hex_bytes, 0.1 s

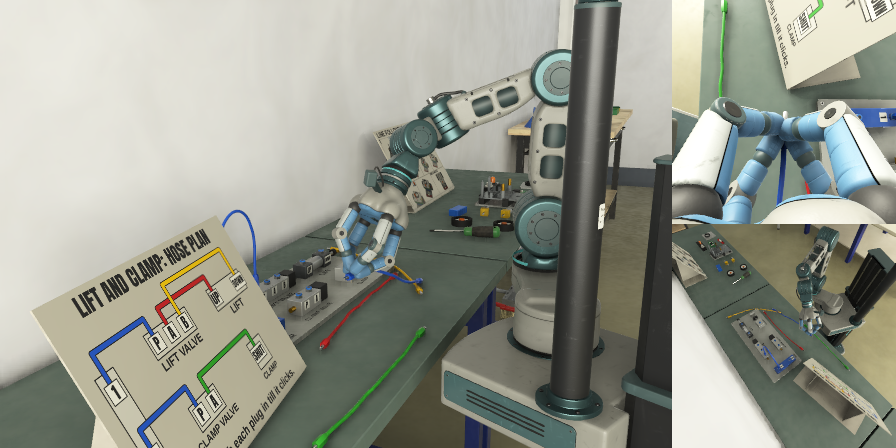R 19 362 1052, -45 78 -44, -39 27 88, 7, tips 0 -12 151, 5 0 149, 0 14 153, -13 0 153. Base. Camera 521, -1 26 97, 100 3 0

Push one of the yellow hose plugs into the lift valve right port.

86E8366F276D81B7CFFFF800800800800800800800800800800800800800800800
